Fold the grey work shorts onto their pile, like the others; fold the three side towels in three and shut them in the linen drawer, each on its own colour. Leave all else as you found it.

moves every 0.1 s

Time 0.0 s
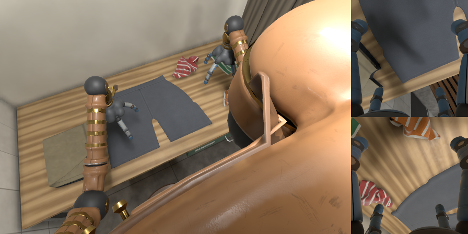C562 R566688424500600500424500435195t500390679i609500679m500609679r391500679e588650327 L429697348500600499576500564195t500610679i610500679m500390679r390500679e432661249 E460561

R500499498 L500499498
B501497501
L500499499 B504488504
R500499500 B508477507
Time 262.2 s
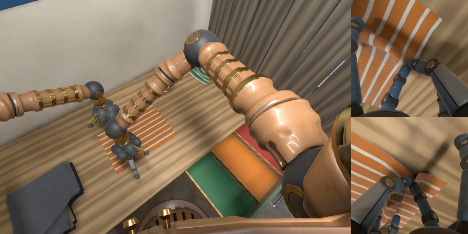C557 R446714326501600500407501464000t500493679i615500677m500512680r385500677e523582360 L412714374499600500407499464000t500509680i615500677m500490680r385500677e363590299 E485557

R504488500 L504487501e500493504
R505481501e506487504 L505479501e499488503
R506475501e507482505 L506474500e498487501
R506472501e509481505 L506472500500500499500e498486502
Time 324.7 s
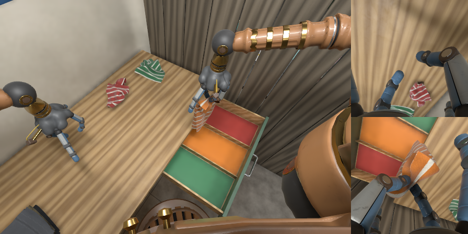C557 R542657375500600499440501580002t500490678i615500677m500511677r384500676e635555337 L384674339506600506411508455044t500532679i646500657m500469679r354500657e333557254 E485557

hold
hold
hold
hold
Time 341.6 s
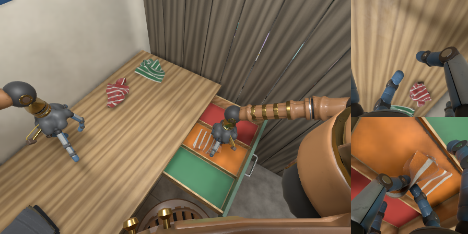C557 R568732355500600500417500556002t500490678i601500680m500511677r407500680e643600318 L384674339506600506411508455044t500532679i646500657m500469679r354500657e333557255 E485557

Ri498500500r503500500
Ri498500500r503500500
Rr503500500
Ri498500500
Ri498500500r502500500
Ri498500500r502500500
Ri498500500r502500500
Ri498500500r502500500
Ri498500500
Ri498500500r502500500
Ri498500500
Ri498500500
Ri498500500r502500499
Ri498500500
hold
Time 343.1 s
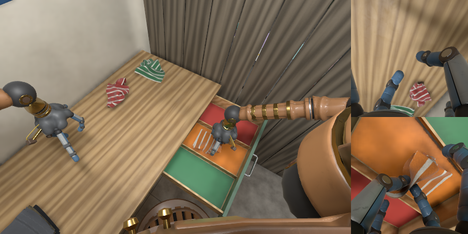C557 R568732355500600500417500556002t500490678i592500680m500511677r416500679e643600318 L384674339506600506411508455044t500532679i646500657m500469679r354500657e333557255 E485557

Ri498500500
R502501498
R504503496i498500500
R507507494
R510510493i498500500e503510489
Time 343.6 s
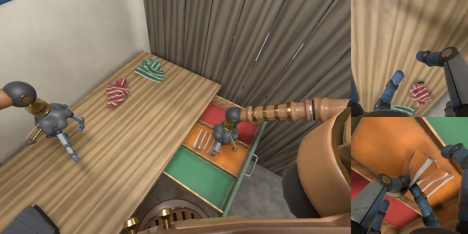C557 R569734354500600500417500556002t500490678i591500680m500511677r416500679e644600317 L384674339506600506411508455044t500532679i646500657m500469679r354500657e333557255 E485557

R511511493e505517480
R511511492e505516481
R511511492i498500500e503510488
R510511493
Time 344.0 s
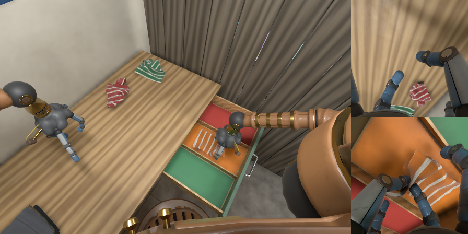C557 R574739351500600500417500556002t500490678i589500680m500511677r416500679e646606309 L384674339506600506411508455044t500532679i646500657m500469679r354500657e333557255 E485557

R510510493e502509488
R511511491e504516479
R511511491i499500499e503515479
R512510491
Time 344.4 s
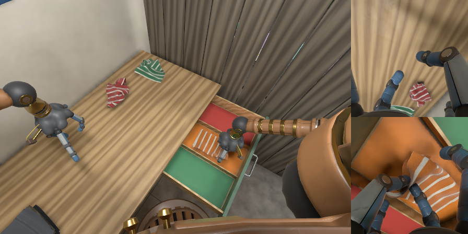C557 R579745348500600500417500556002t500490678i588500680m500511677r416500679e648611301 L384674339506600506411508455044t500532679i646500657m500469679r354500657e333557255 E485557

R512510490i499500499
R511510491i498500500
R511508493
R508506494
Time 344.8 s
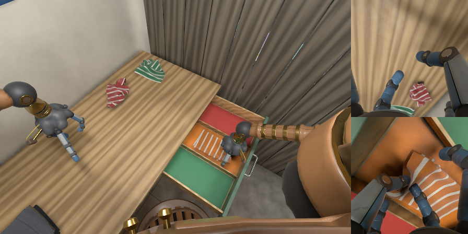C557 R584749344500600500417500556002t500490678i586500679m500511677r416500679e649613297 L384675340506600506411508455044t500532679i646500657m500469679r354500657e333558255 E485557

R504503496
hold
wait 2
R500500499
hold
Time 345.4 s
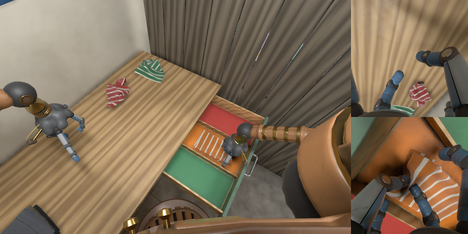C557 R585750343500600500417500556002t500490678i585500679m500511677r416500679e650613296 L384674340506600506411508455044t500532679i646500657m500469679r354500657e333558255 E485557

R500500499
R500501499
R500502499
R500503499
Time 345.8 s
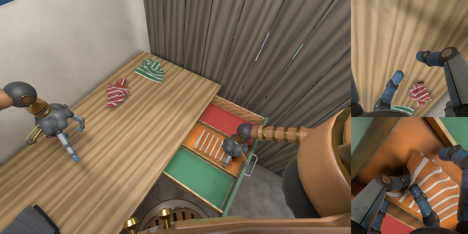C557 R585751343500600500417500556002t500490678i585500679m500511677r416500679e649613296 L384674340506600506411508455044t500532679i646500657m500469679r354500657e333558255 E485557

R500504499
R500505499
R501505499
R501505499
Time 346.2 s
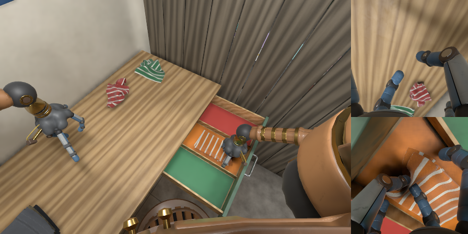C557 R586753343500600500417500556002t500490678i585500679m500511677r416500679e649615296 L384674340506600506411508455044t500532679i646500657m500469679r354500657e333558255 E485557

R500505498
R499505498
R500499499
hold
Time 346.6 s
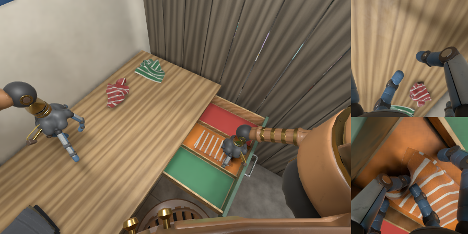C557 R585755343500600499417500556002t500490678i584500679m500511677r416500679e648615296 L384675340506600506411508455044t500532679i646500657m500469679r354500657e333558255 E485557

hold
hold
hold
hold
Rt500497500m500503502
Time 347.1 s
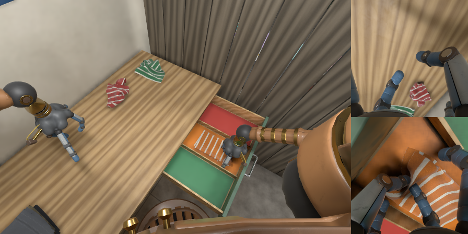C557 R586755343500600500417500556002t500490678i584500679m500511677r416500679e648615296 L384674340506600506411508455044t500532679i646500657m500469679r354500657e333558255 E485557

hold
Rt500496500
Rt500496500
hold
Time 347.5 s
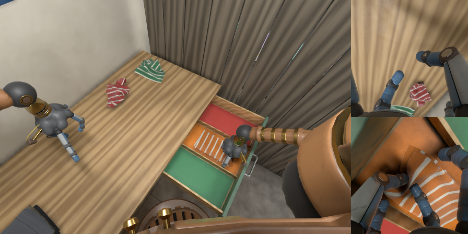C557 R586755343500600500417500556009t500485678i584500679m500514679r416500679e648615296 L384674340506600506411508455044t500532679i646500657m500469679r354500657e333558255 E485557

Rt500496500
hold
Rt500496500
Rt500496500
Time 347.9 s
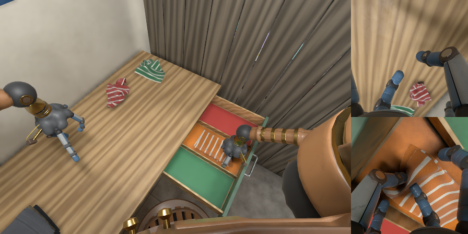C557 R586755343500600500417500556014t500480678i584500679m500514679r416500679e648615296 L384674340506600506411508455044t500532679i646500657m500469679r354500657e333558255 E485557

hold
Rt500496499
hold
Rt500496500
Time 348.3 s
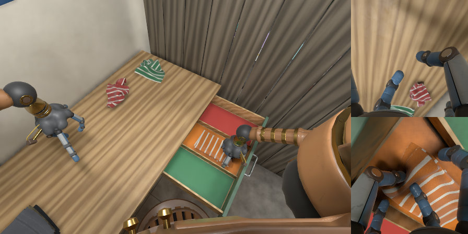C557 R586755343500600500417500556018t500476677i584500679m500514679r416500679e648615296 L384674340506600506411508455044t500532679i646500657m500469679r354500657e333558255 E485557

Rt500494501
Rt500494501
R499500500t500494501
hold
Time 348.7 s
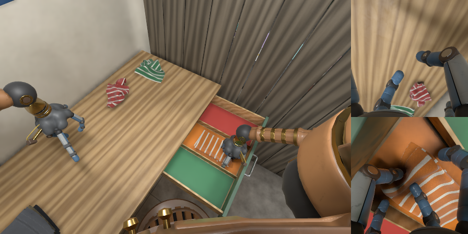C557 R585755343500600500417500556026t500468679i584500679m500514679r416500679e648615296 L384674340506600506411508455044t500532679i646500657m500469679r354500657e333558255 E485557

hold
hold
R500497498
R500493498
R500490498
